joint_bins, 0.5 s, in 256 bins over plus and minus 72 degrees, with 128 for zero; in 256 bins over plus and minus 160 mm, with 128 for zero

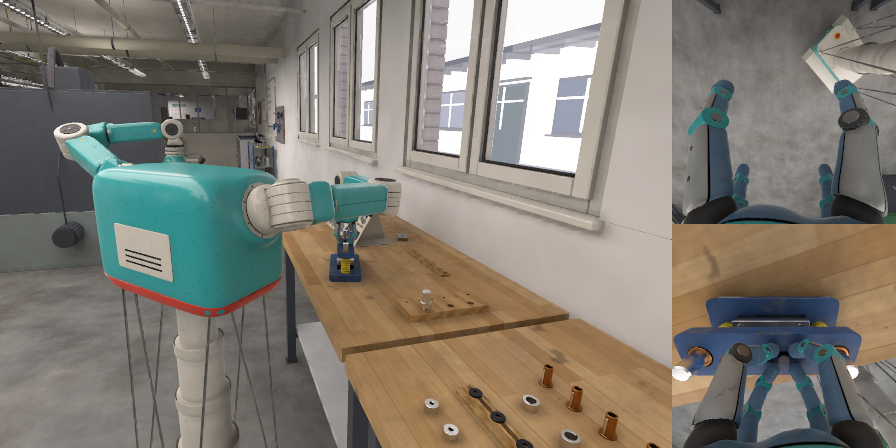R joints 80 37 -69 76 -93 90 70, 534 -147 114, -1 0 -100, -96 27 1, 20, tips 0 -17 123, 16 0 123, 0 17 123, -17 0 123. L joints 67 109 -45 129 -62 95 -48, 291 402 278, 0 0 -100, 0 -100 0, 126, tips 0 73 123, 73 0 123, 0 -73 123, -73 0 123. Torso joints 497. Base. Camera -612 -766 529, 84 48 -26, 50 -87 1

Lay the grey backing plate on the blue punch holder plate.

131 130 129 129 130 131 128 46 128 127 128 130 128 128 128 131 128 126 128 128 128 128 128 128 128 128 128 255 128 128 128 128 128 128 128 128 128 128 128 128 128 128 128 128
